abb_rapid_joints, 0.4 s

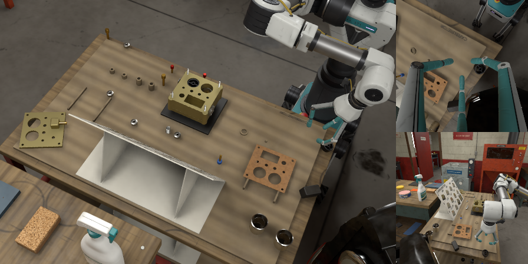R joints 128 10 -92 109 113 -102 5, 514 44 81, 0 -28 -96, -4 96 -28, 52, tips 0 -32 199, 28 16 199, -28 16 199. Torso joints 154. Base. Camera 1451 65 1250, -51 -24 -83, -51 86 7
MoveAbsJ [127.9,9.9,-91.6,108.6,113.1,-101.7,5.2], vmax, fine, tool0;
g_MoveTo 51.7;
Set_thumb [0.0,-31.9,199.1];
Set_index [28.3,16.4,199.4];
Set_middle [-28.0,16.0,199.0];
Set_torso [154.3];
Set_base [0.0,0.0,0.0];

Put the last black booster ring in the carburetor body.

MoveAbsJ [132.2,-1.2,-99.2,101.7,116.2,-95.1,12.1], vmax, fine, tool0;
g_MoveTo 61.2;
Set_thumb [0.0,-37.3,199.0];
Set_index [32.6,19.1,199.3];
Set_middle [-32.4,18.4,199.0];
Set_torso [152.5];
Set_base [0.1,0.0,0.0];
